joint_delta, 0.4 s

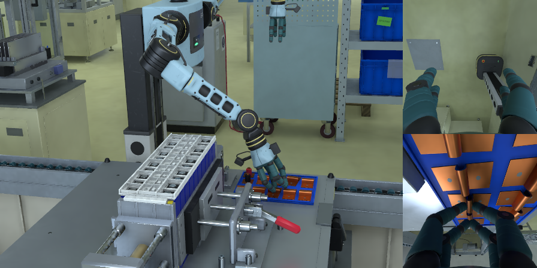R joints 71 80 -109 93 -117 28 127, 481 -473 33, 47 -4 -88, 8 100 0, 6, tips 19 -12 130, 19 11 130, -19 5 131, -19 -6 131. L joints -5 108 18 121 112 -92 125, 370 342 337, 0 0 -100, 0 -100 0, 112, tips 19 66 131, 19 -66 131, -19 -66 131, -19 66 131. Torso joints 822. Base. Camera 666 -2009 734, -25 91 -33, 97 25 -3

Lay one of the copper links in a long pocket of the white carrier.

R511517509520507519489494t500507497i500489495m500487493r500513494 L501499499501500499500500 B500500500
